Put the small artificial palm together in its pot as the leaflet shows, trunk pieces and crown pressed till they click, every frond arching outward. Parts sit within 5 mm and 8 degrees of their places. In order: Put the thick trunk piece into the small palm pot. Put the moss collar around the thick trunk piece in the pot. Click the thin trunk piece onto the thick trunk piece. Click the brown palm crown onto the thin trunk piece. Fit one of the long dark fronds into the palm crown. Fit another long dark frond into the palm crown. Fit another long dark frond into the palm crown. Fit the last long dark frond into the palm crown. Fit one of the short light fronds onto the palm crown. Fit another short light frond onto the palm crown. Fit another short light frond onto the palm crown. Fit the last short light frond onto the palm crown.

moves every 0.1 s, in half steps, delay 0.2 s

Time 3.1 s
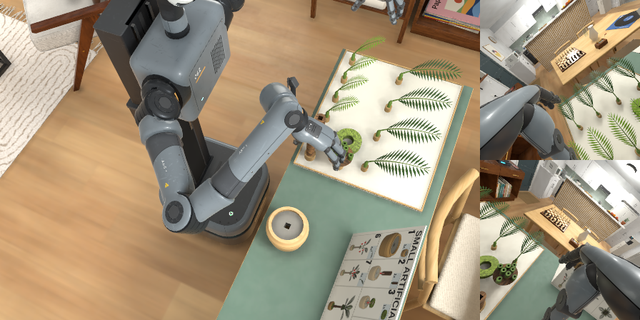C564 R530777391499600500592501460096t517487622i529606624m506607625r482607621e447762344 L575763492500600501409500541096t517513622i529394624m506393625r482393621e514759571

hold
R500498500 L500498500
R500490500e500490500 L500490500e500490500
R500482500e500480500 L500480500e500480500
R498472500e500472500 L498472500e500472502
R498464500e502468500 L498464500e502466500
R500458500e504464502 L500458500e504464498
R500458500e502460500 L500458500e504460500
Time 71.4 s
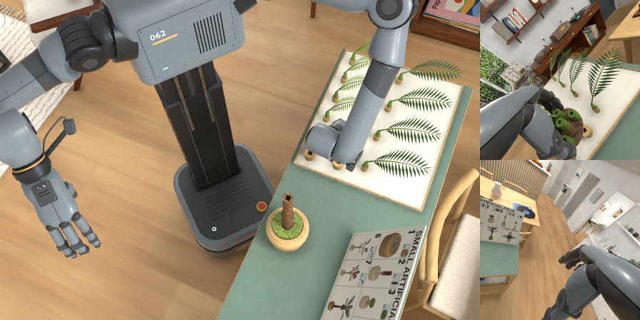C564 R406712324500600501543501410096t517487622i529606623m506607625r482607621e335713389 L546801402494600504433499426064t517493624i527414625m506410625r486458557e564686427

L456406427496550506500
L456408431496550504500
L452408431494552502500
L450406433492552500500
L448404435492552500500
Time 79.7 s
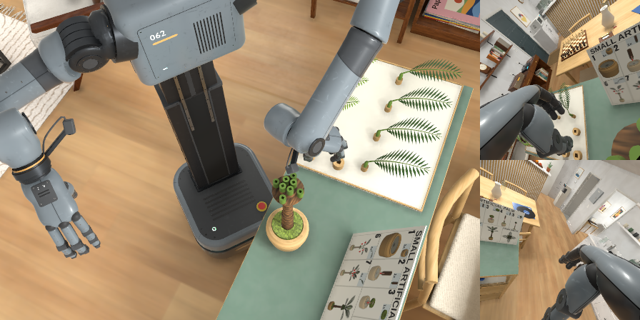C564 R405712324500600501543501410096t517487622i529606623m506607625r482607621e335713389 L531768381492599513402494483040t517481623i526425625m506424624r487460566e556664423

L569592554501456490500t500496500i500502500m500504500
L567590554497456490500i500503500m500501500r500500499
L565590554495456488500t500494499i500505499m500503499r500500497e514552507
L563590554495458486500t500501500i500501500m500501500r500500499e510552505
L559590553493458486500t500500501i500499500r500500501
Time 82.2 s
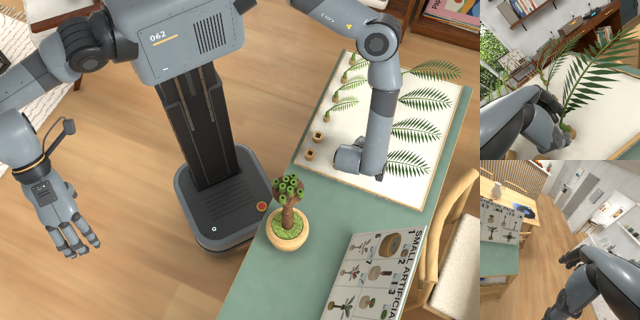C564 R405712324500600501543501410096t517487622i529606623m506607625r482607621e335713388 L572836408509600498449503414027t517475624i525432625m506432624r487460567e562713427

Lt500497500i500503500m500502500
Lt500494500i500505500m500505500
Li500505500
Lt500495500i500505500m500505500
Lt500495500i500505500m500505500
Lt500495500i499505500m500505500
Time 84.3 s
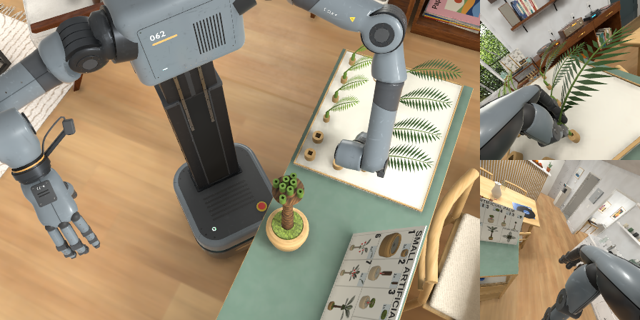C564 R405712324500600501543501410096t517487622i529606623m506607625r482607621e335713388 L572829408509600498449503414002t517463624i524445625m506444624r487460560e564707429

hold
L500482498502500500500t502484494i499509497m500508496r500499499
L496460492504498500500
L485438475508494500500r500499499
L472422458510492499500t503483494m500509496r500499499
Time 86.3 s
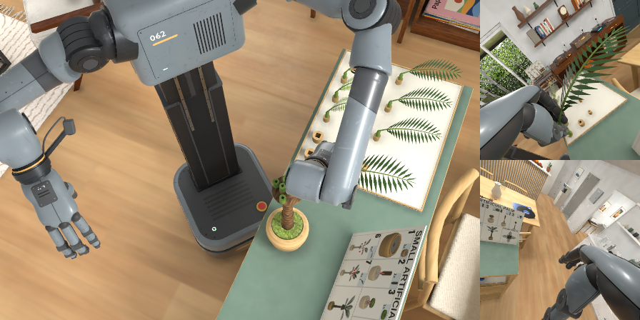C564 R405712324500600501543501410096t517487622i529606623m506607625r482607621e335713389 L533756364506600507452509412001t517462623i524445625m506444624r486457556e548673409

L448440465494506496500
L460464472496506496500
L469486480496504496500
L483506489
L492518496
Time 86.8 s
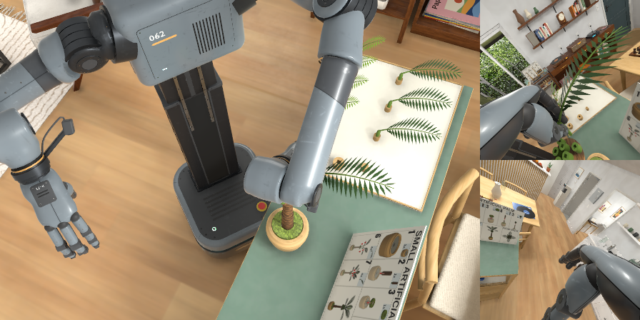C564 R405712324500600501543501410096t517487622i529606623m506607625r482607621e335713389 L518738353510600501449506414001t517462623i524445625m506444624r486457556e535662404

L498516500t502483494m500510495
hold
hold
hold
L500502502
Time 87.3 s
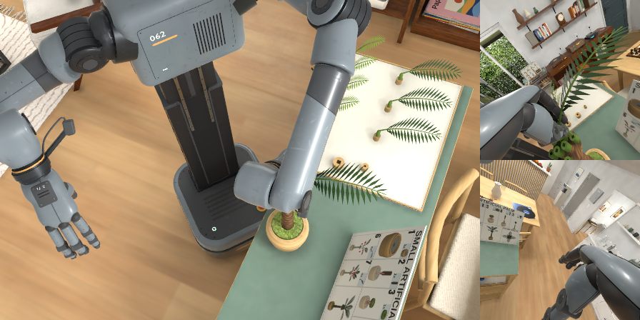C564 R405712324500600501543501410096t517487622i529606623m506607625r482607621e335713388 L516741352511599500448506415001t517462623i524445625m506444624r486457556e532663402

L498508500502502498500
L498512500
L498512502502502498500
L498510502
L498510502502500500500
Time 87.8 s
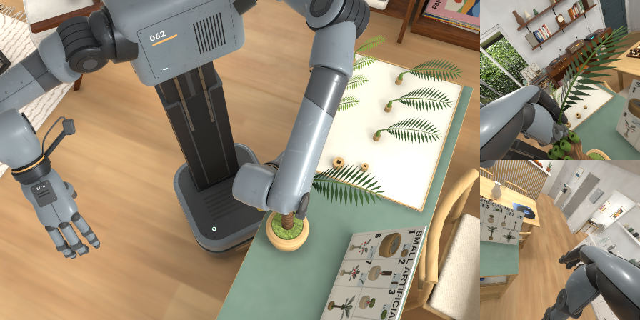C564 R405712324500600501543501410096t517487622i529606623m506607625r482607621e335713388 L515742352512599501447507415001t517462623i524445625m506444624r486457556e532664401

L498510502
L500510502
L500512500
L500512500
L500512502
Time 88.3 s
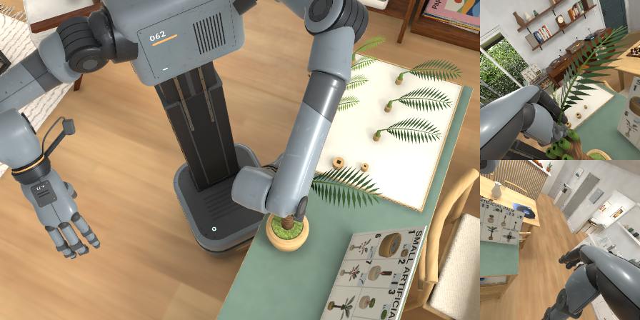C564 R405712324500600501543501410096t517487622i529606623m506607625r482607621e335713388 L515745352512599502447508416001t517462623i524445625m506444624r486457556e531666400

L500512502
L500512500
L500510500
L500510502
L500510502
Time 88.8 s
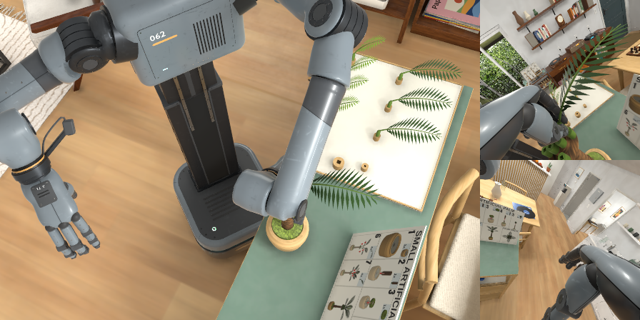C564 R405712324500600501543501410096t517487622i529606623m506607625r482607621e335713388 L515749352512599502447508415001t517462623i524445625m506444624r486457556e531668399

L500508500
hold
hold
L500500500
hold
hold
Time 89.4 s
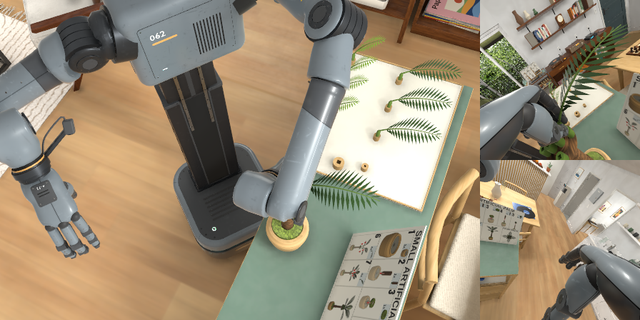C564 R405712324500600501543501410096t517487622i529606623m506607625r482607621e335713389 L515750352512599502447508416001t517462624i524445625m506444624r486457556e531668399

hold
Lt502485495i499508497m500508496
Lt501494498i500504499m500504498
Lt500501500i500499500m500499500
Lt500501500i500499500
Lt500501500i500498500m500498500
Lt500502500i500498500m500498500
Lt500503500i500497500m500497500
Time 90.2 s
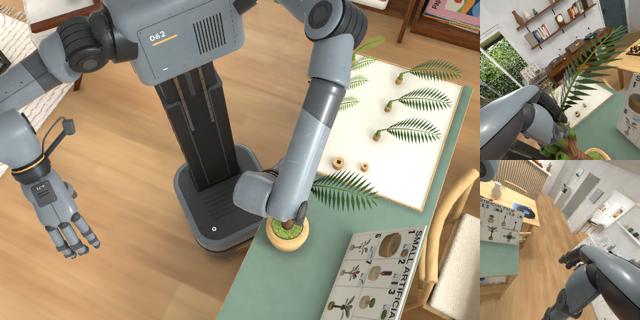C564 R405712324500600501543501410096t517487622i529606623m506607625r482607621e335713388 L515750352512599502447508415005t517464624i524443625m506442624r486457556e531668399

Lm500497500
Lm500499500
Li500498500r500501502
Lm500499500r500501505
Lt500503500i500496500m500497500r500503507
L500498502t500501500i500499500m500499500r500502507
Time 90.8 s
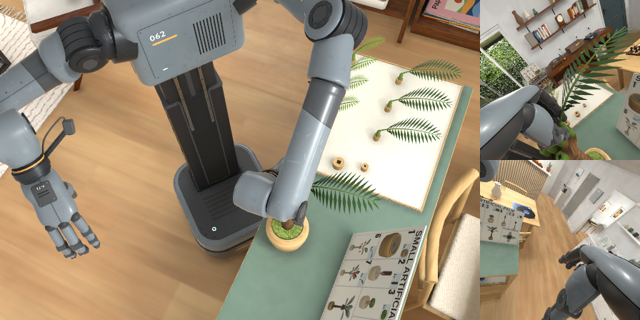C564 R405712324500600501543501410096t517487622i529606623m506607625r482607621e335713388 L515750352512599502447508416011t517467624i525440625m506440624r486457557e531668399

L500494502t500506500i501494500m500494500r500501505
L500490500t500506500i501494500m500494500r500500503
L500492500t500506500r500500502
hold
hold
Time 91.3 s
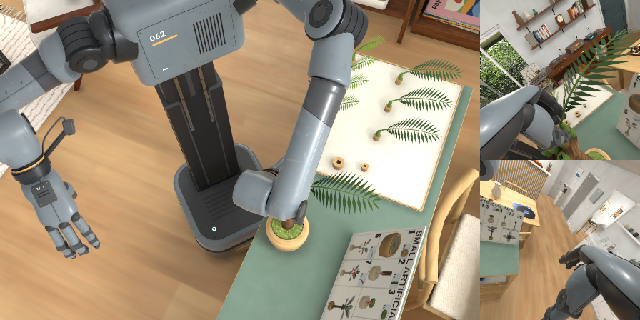C564 R405712324500600501543501410096t517487622i529606623m506607625r482607621e335713388 L515749352512599502447508416021t517472624i525434625m506434624r487460565e531668399

hold
L494476504
L486452507e489464509
L481436511e483448513
L481432513t500501500i500499500m500499500e489454517
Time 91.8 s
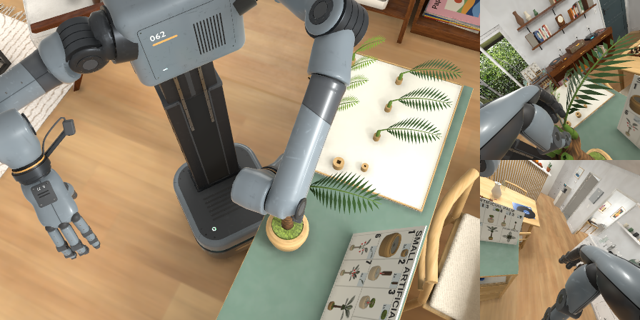C564 R405712324500600501543501410096t517487622i529606623m506607625r482607621e335713388 L514745353512599502447508415027t517475624i525431625m506432625r487460566e531667400

L491444518498502504500
L505468524498502508500m500499500
L528500538500502508500
L549528551502500508500
L563550564502500508500
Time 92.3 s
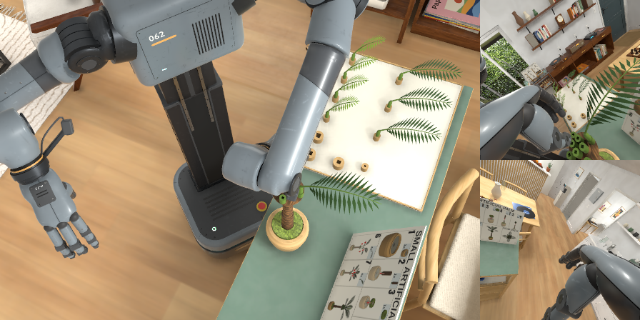C564 R405712324500600501543501410096t517487622i529606623m506607625r482607621e335713388 L512732358509600500446505416029t517476624i526431625m506431625r487460566e532656406

L568564572504500506500
L570572576e556512545
L566574576504498502500e550514543
L562574574e546520541
L564576572502498500500e542524538
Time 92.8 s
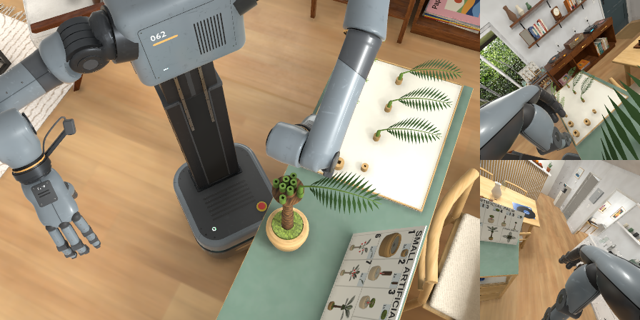C564 R406712324500600501543501410096t517487622i529606623m506607625r482607621e335713388 L529748376503600502446504416029t517476624i526431625m506431625r487460566e548657418

L566578572e544532541
L568580572502498498500e548546545
L566582572502496498500e547558547
L562580572502494498500e540554544
L560578569502496498500e532552542
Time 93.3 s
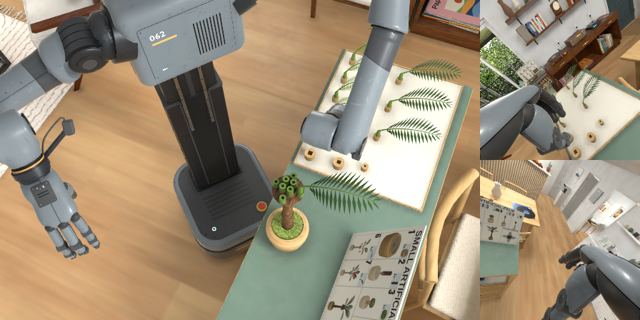C564 R405712324500600501543501410096t517487622i529606623m506607625r482607621e335713389 L548772398503600504448505415029t517476624i526431625m506431625r487460566e563669432

L560578568504496496500e526548538
L562580566e522548537
L562580566500498496500e520548539
L564580568498500494500e516540535
L562582570e512546533
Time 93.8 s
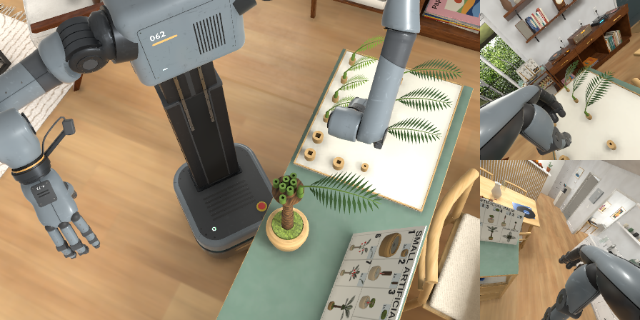C564 R405712324500600501543501410096t517487622i529606623m506607625r482607621e335713388 L564792415505600507451508413029t517476624i526431625m506431625r487460566e569680441

L556584573496502498500e512548541
L548582571492502498500e508542533
L533574556490502497500
L516564537490502499500
L507548514492500500500
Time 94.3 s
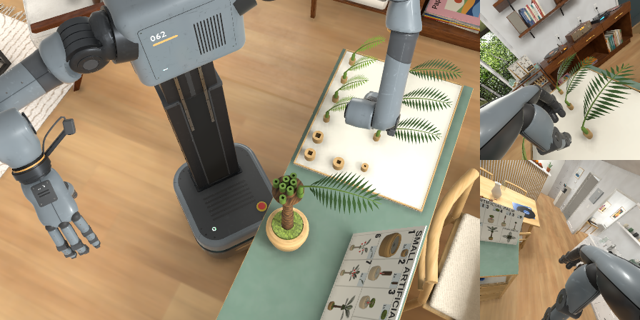C564 R406712324500600501543501410096t517487622i529606623m506607625r482607621e335713388 L579815434508600503450507414029t517476624i526431625m506431625r487460566e573692450

L506534500
L504518496
hold
hold
L500500502
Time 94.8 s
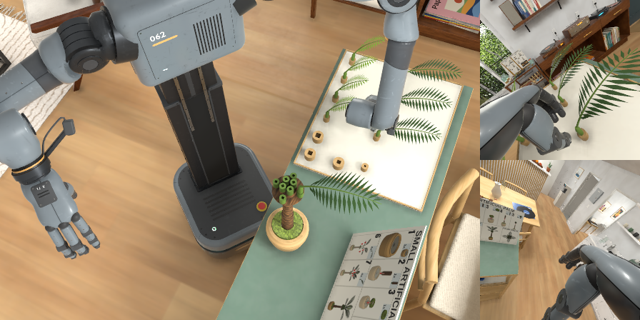C564 R405712324500600501543501410096t517487622i529606623m506607625r482607621e335713388 L581825437508600498450503414029t517476624i526431625m506431625r487460566e572699450

hold
hold
L506518496t500499500i500501500m500501500
L510536493500502500500
L512542493
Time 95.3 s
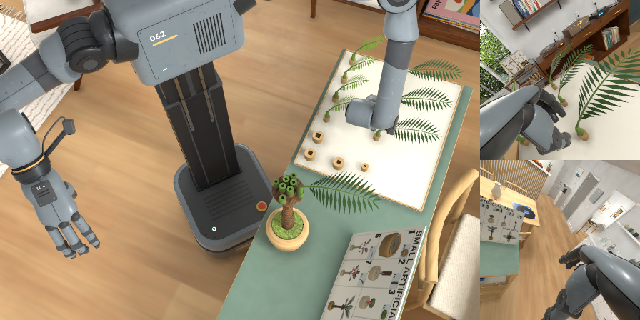C564 R405712324500600501543501410096t517487622i529606623m506607625r482607621e335713388 L581825437509600498450503414029t517476624i526431625m506431625r487460566e572699450

L512540493
L508534494
L506524494
L504512496
hold
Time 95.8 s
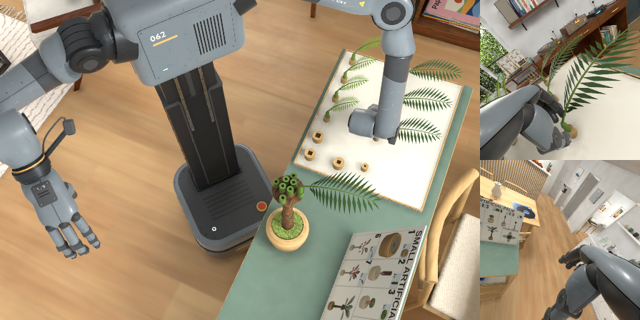C564 R405712324500600501543501410096t517487622i529606623m506607625r482607621e335713388 L584836435508600499449503414027t517475624i525431625m506432625r487460566e570708446

hold
L500500502t500497500i500505500m500503500
Lt500495500i499507500m500505500
Lt500495500m500505500
Lt500495500i499507499m500505500
Lt500495500i499507499m500505500
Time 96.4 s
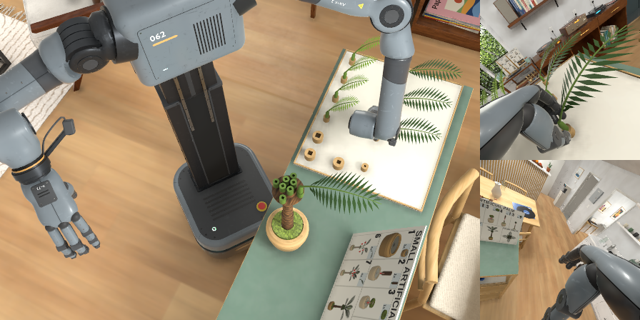C564 R405712324500600501543501410096t517487622i529606623m506607625r482607621e335713388 L584837435508600498449503414020t517472624i525436625m506435625r487460566e570709445

Lt500495500i499506500m500505500
Lt500495500i500503500m500505500
Lt500495500i500499500m500505500
Lt500495500m500505500
Lt500498499i500503499m500501499
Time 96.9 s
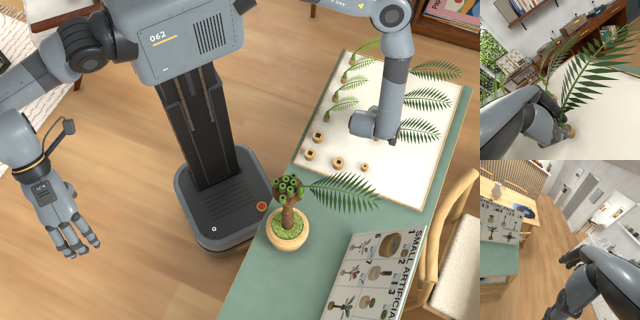C564 R405712324500600501543501410096t517487622i529606623m506607625r482607621e335713388 L584837435509600498449503414006t517465624i524443625m506442625r487460566e570709445

Lt501493497i499508498m500503498r500500499
Lt501487495i499510497m500506496r500500497
L500498500
L500488500r500500497
L500478500r500500497
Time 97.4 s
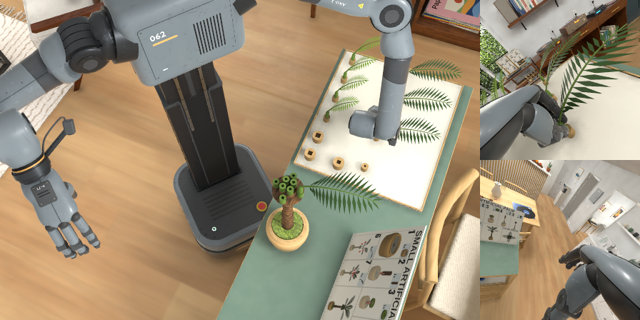C564 R405712324500600501543501410096t517487622i529606623m506607625r482607621e335713388 L584837435508600498449503414003t517463623i524444625m506444624r487460565e570709445

L500470500r500500497
L498468500r500500497
L500470500
L502474500r500499497
L500486502
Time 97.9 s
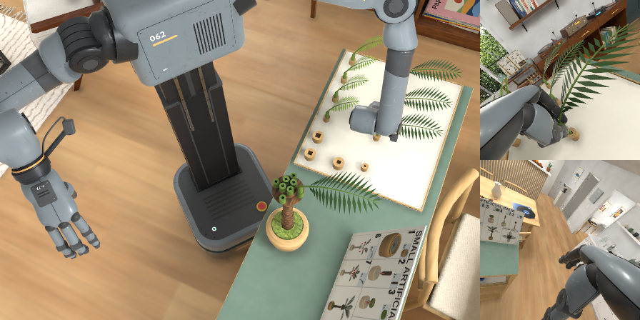C564 R405712324500600501543501410096t517487622i529606623m506607625r482607621e335713388 L584830435509600498449503414003t517463623i524444625m506444624r487460560e571704447

hold
Lr500499499
L500500498
hold
Lr500499499
L500490500500498500500
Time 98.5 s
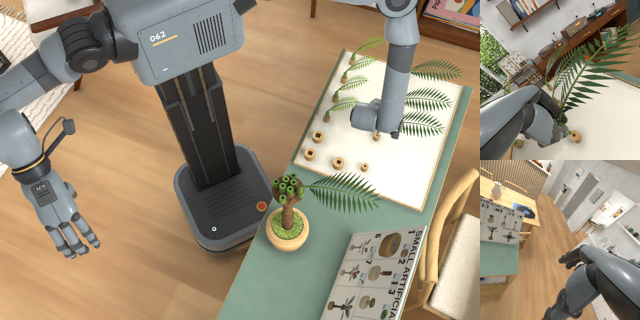C564 R405712324500600501543501410096t517487622i529606623m506607625r482607621e335713388 L584828435508600498449503414003t517463623i524444625m506444624r487458557e572701449

L498472496500494498500
L489450485498480498500
L476432471496462496500
L461422454496452496500t502487496e502464500
L451418441496450498500t502485495i499508497m500507497e498464494
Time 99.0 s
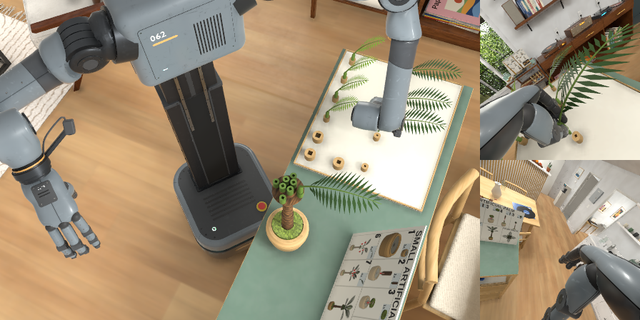C564 R405712324500600501543501410096t517487622i529606623m506607625r482607621e335713388 L583821433510600498455503411003t517463623i524444625m506444624r486457557e573698450

L446416435494452502500t502484494i499509496m500508496
L442418433492454504500t502483494
L440418432492458504500
L440416434494460506500i499509497
L438414434494462508500
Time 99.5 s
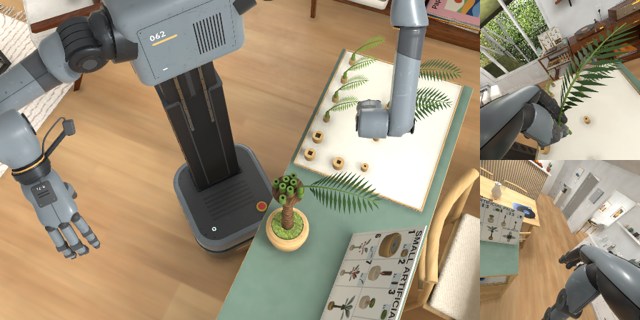C564 R405712324500600501543501410096t517487622i529606623m506607625r482607621e335713389 L571799418512599497498498400002t517462623i524445624m506444624r486457556e573688451

L438412434494464506500
L437412436494466506500
L439412438496466508500e493474484
L437414438496466508500
L435420436498468508500
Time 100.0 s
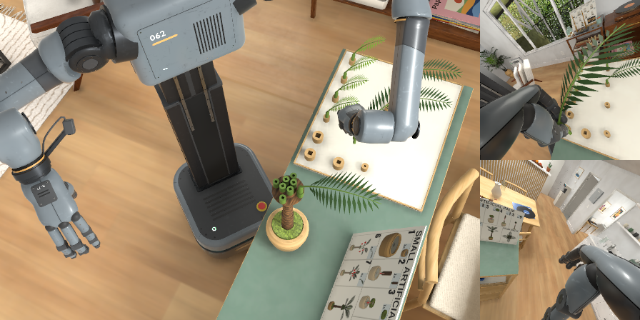C564 R405712324500600501543501410096t517487622i529606623m506607625r482607621e335713389 L554776400509599494532492406002t517462623i524444625m506443624r486457556e572682449

L433424436500470508500
L429424436500470508500
L426426434502470506500
L422430433504470506500
L422436435506468504500e475486447
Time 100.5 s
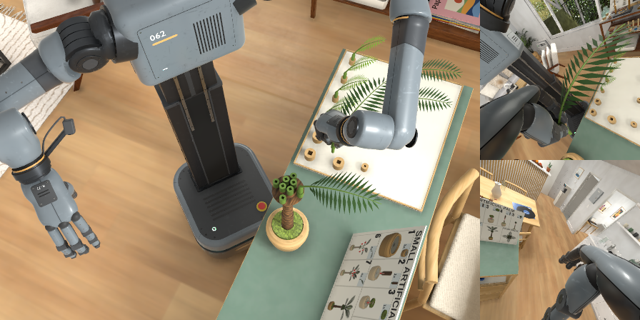C564 R405712324500600501543501410096t517487622i529606623m506607625r482607621e335713389 L537753383504600494560493420002t517462623i524444625m506443624r486457556e569677441

L425442442510466503500e473484448
L437458450512468503500
L456488465512472499500
L475512479510480499500
L490524491506490498500
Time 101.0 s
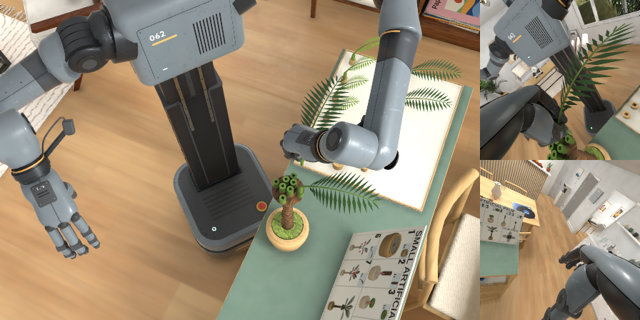C564 R405712324500600501543501410096t517487622i529606623m506607625r482607621e335713389 L516737367501600503581501441002t517462623i524444625m506443624r486457556e562675427

L498522500
hold
L500502502
hold
hold
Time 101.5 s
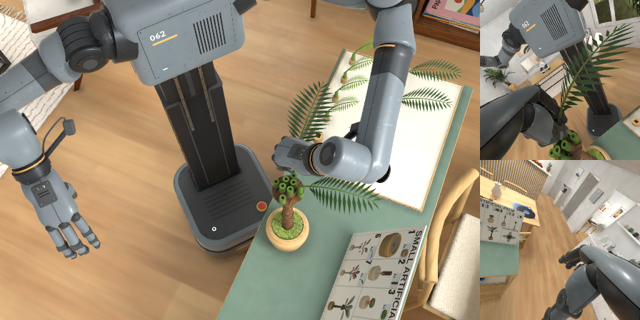C564 R406712324500600501543501410096t517487622i529606623m506607625r482607621e335713389 L513741364502600509586503449002t517462623i524444625m506443624r486457556e560677422

L500502498500500502500
L502506498
L502510498500500502500
L500512496502500502500
L500512498502500502500
